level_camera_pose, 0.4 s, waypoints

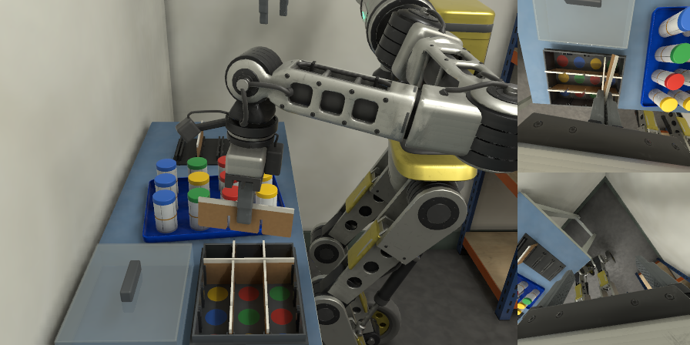R 44 266 1365, 0 100 0, 47 0 88, 110. L -17 395 590, -7 100 1, 12 0 99, 2. Base. Camera 533, 0 48 87, 100 -1 0
R511566591500600500547500588110 L496599398493600501512500599002 B500500500

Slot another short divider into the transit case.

R511567591 L498606386493600500498500600000
